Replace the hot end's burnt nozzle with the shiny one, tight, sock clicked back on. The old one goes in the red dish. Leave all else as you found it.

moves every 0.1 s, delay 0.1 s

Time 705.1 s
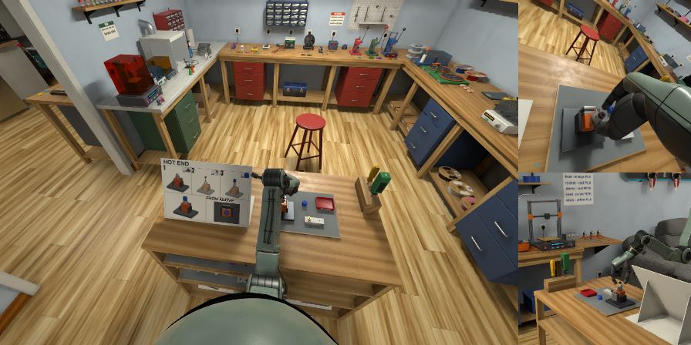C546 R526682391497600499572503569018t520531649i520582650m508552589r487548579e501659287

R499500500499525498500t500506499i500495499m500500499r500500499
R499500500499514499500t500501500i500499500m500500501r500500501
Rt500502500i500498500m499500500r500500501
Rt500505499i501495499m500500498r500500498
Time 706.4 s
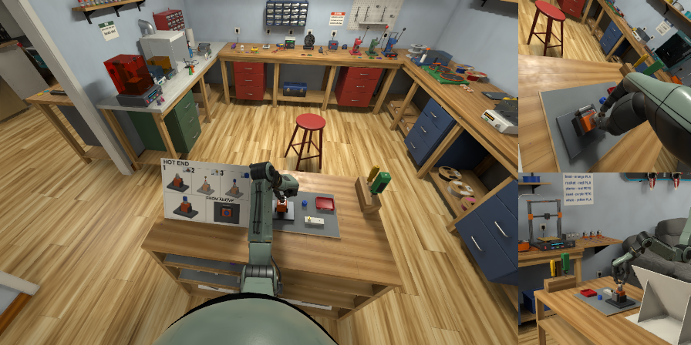C546 R526682391498600499586502550003t519541649i521573650m508552590r487548580e499657291

Rt501513496i502488496
R500499500m500500496r500500496
R500499500500498500500i502489497m500500496r500500497
R500499500500491500500m500500496r500500497
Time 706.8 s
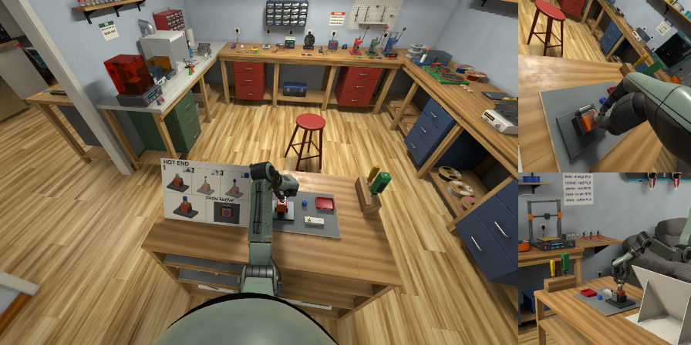C546 R526682391498600499586502551000t520543648i522571650m508552585r487548575e499657291

R500499500500482500500m500500496r500500497
R500499500500473500500m500500496r500501497
R500499500500466501500
R500499500500465501500m500500496r500501497
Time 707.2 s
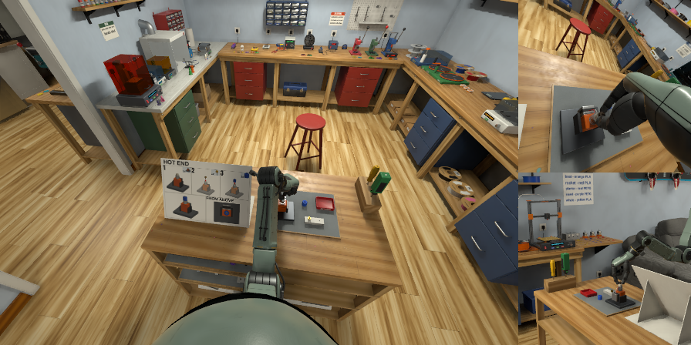C546 R526682391499600497559503580000t519543648i522571650m508553580r487549571e502660286

R500499500501465501500t501509498i501490497r500501497
R500499500501465501500i501491497m500501497
R500499500500465500500r500501498
R500499501500465500500t501508497i501492497m500501499r500502499
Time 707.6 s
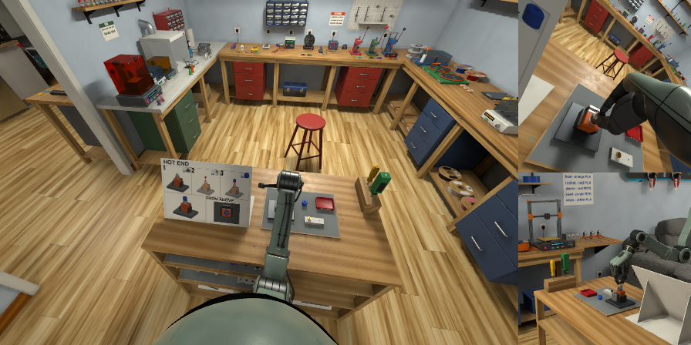C546 R526682392500600497509503600001t519543649i521571650m508553576r487550568e508660284

R500499500500465501500t501502499i500498499m500501499
R500499500500464501500t501503499m500500502r500500502
R500499500500463501500t501506498i501494498m500499503
R500499500500462501500t501511497i502489497m500499502
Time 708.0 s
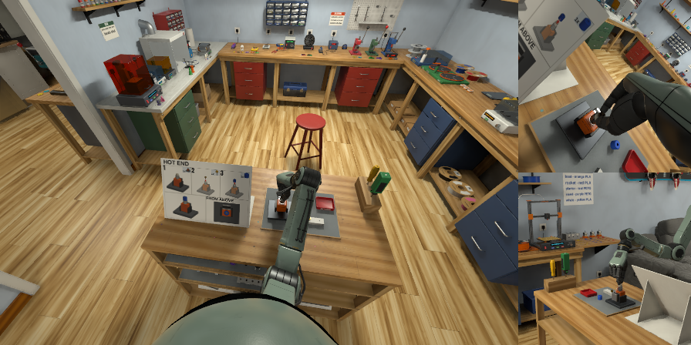C546 R525682392502600498455503589002t520542648i521572650m508553577r487551569e516655291

R500499501500462501500t501512496i502488496r500500499
R499499500500461501500m500501498
R499498500500461500500
R500498500499462500500r500501499
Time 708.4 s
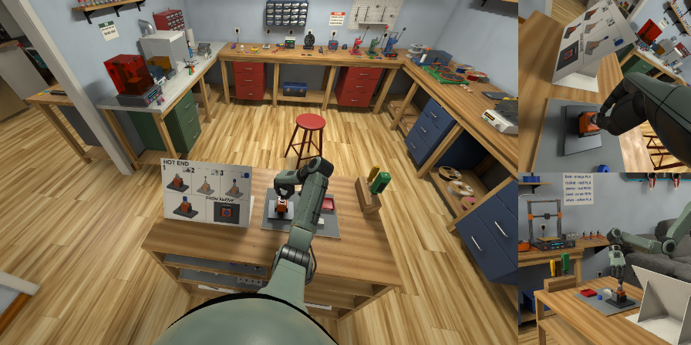C546 R525682392502600499412503548002t520542648i521571649m508554577r487551568e523644303

R499498500499464500500
R499498500500466500500
R500498500500470500500
R499498500500476500500
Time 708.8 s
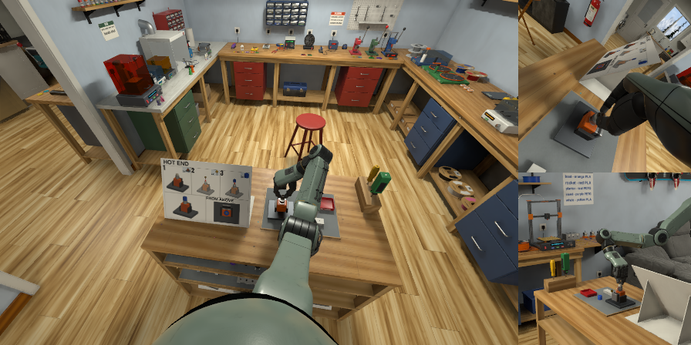C546 R524682392502600500400502497002t520542648i522570649m508554576r487552568e526628317

R499498500500484500500
R499498500500493499500
hold
R500498499500500500500
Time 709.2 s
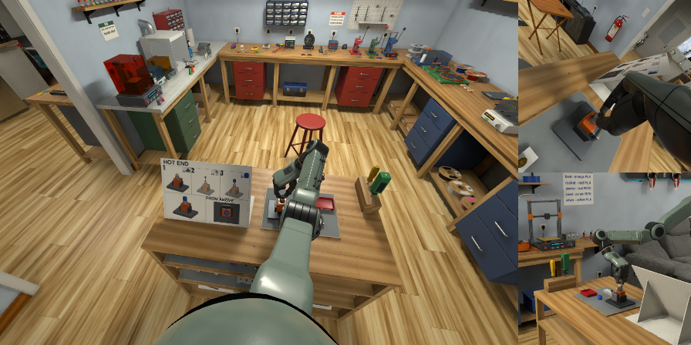C546 R524682392503600501402503482002t520542648i522570649m508554576r487552568e526623321

hold
hold
Rt501506499i501495499
Rt500499500i500499500
Ri500501500
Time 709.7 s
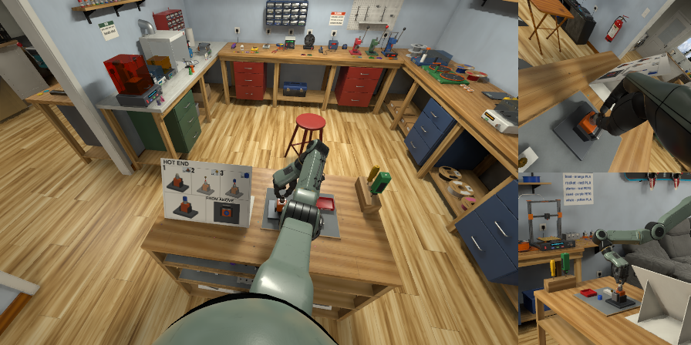C546 R524682392502600501402502482003t520541649i522571650m508554576r487552568e526623321

hold
Rt500500499i500501500
R500500500t500499500
Rt500495500i499505500m500500501r500500501
Rt500491500i498509500m500501504r500498505
Rt500492500m500499508r500497508
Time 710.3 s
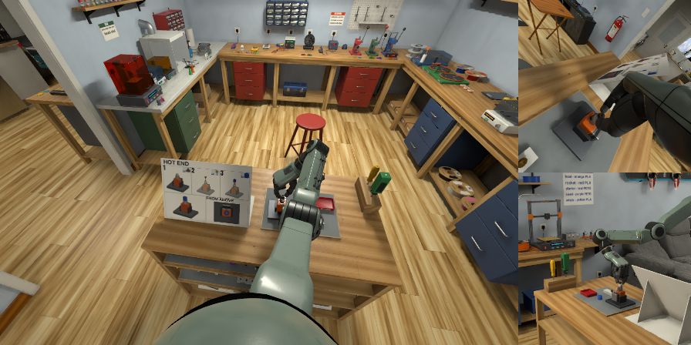C546 R524682392502600501402502482009t519537648i521574650m508554577r487552568e526623321

Ri499505500m500499505r500497508
Ri500502500m500498507r500499506
Rm500499506r500500504
R500500500500506500500m500499505r500500503
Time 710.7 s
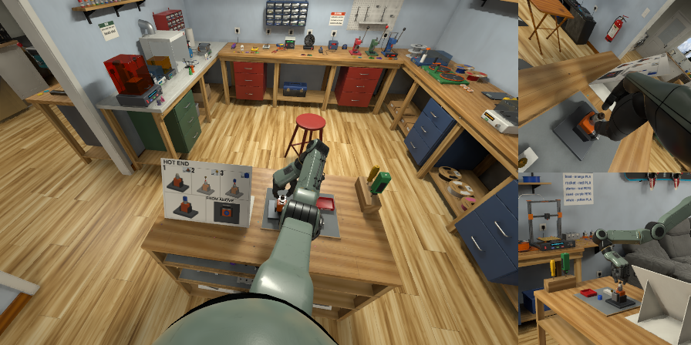C546 R524682392502600501402502482018t519531648i520582650m508552585r487549577e526623321

R500500500500517500500
R500501499500525500500m500501502
R500501500500530500500
R500501500500533500500
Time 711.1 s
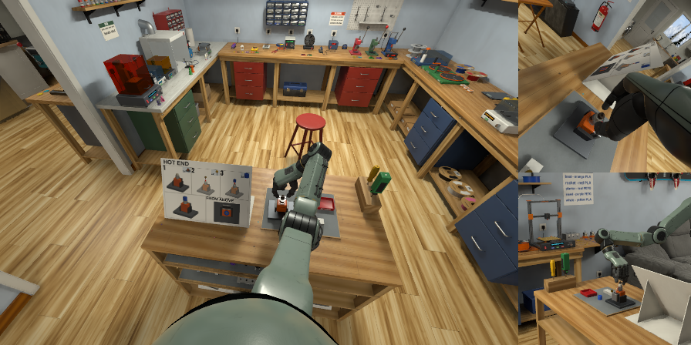C546 R525682392503600499401503511018t519530648i520582650m508552589r487549580e525635312

R500501499500535500500
R500501499500538500500
R500500500501540500500
R500500500501540500500
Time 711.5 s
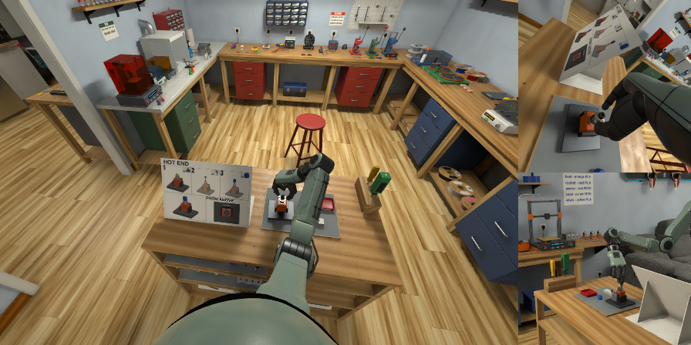C546 R525682392502600497422503563018t519530648i520582650m508553590r487549580e520649298

R499501499500539500500
R499501500500538500500
R500501500501537499500
R500501500500536499500
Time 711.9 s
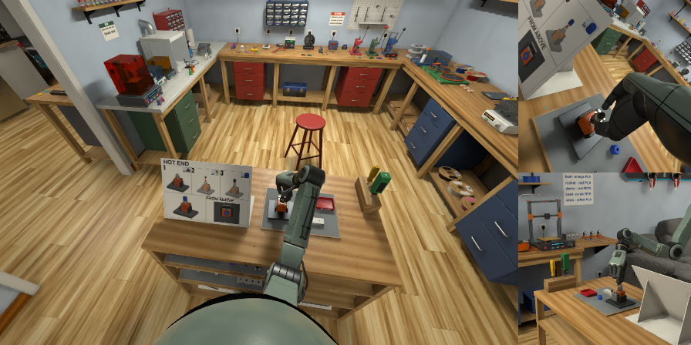C546 R525682392500600497472503596018t519530648i520582650m508553590r487549580e513658287

R499501500500535499500
R499501500500535499500
R500500500500535499500
R500500500500536498500
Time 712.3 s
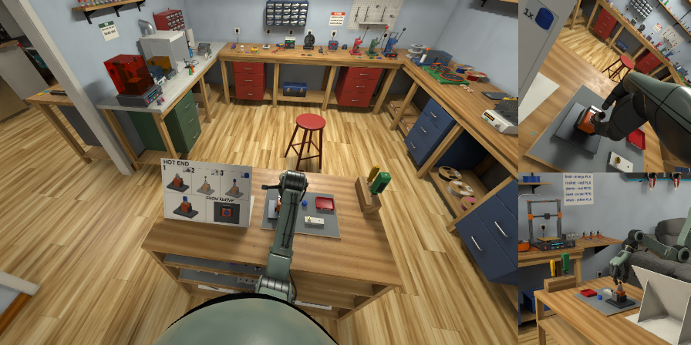C546 R526682392498600498526503596018t519530648i520582650m508553590r487549580e506661284

R499500501499536498500
R499501501499535499500t500499500i499501500
R500500501499532499500t500503500i500497500
R500500500499528499500t500502500i500498500m500500499
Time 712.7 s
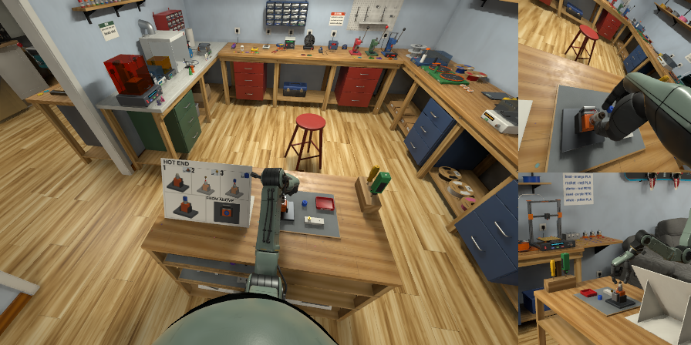C546 R526682391497600499572503569019t519530648i520582650m508553590r487549580e500659288

R499500500499519499500t501506499i501494499m500500497r500500498
R499501500499508499500t500501500i500499500m499500500r500500501
Rt500501500i500498500r500499500
Rt500504499i500495499m500500499r500500498
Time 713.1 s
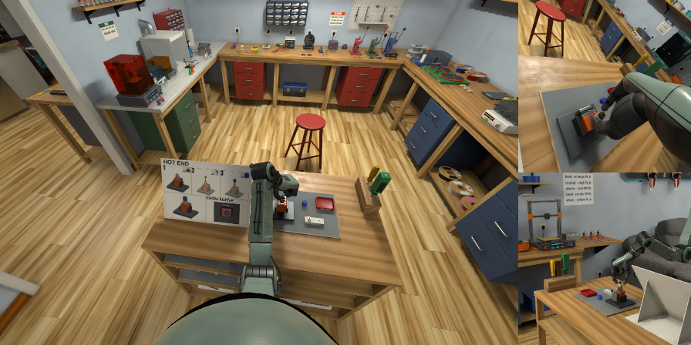C546 R526682391497600499587503550013t520534648i521578650m508553588r487548579e499657291

Rt500498500i500501500m500500501r499500500
R500500500500500500500t500502500i500498500m500499500r500501500
Rt500499501i500500501m500500502r500500502
Rt500504501i500497501
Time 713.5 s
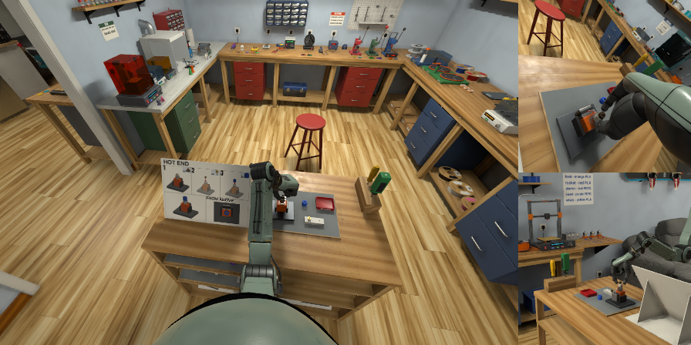C546 R526682391498600499587503550011t520535648i521577650m508552589r487549579e499657291

Ri500496501
Rt500504500i501495500
Rt500505500
Rt500503499i501495498m500500499
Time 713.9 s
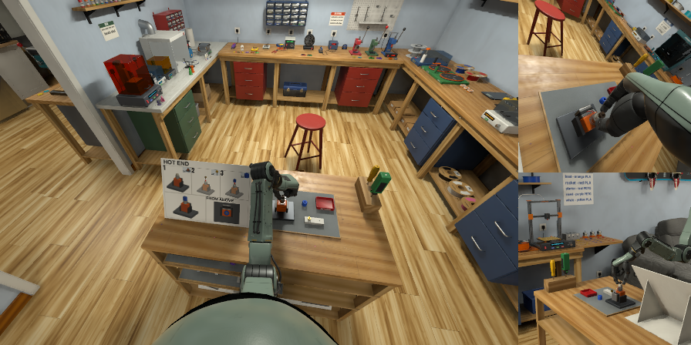C546 R526682391498600499587503550005t520539649i521573651m508553590r487548580e499657291

Rt500507498i501491497m500500497r500500497
Rt501510497i502487496m500499496r500500496
Rt501510497m500500496
Rt501510497m500500496r500500496
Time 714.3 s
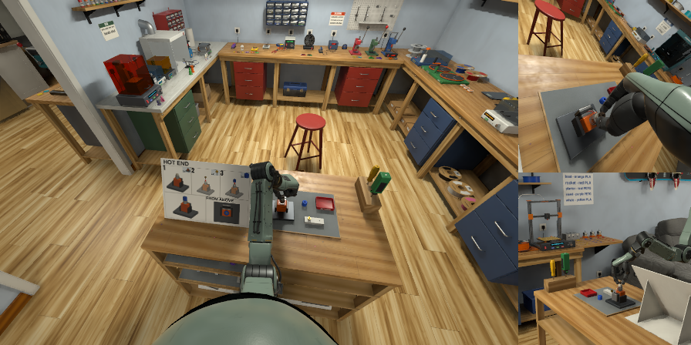C546 R526682391498600499587503550001t520541648i522570650m508552586r487548576e499657291

Rm500500496
R499499500500495500500m500500496r500500497
R500499500500486500500m500500496r500501497
R500499500500477500500
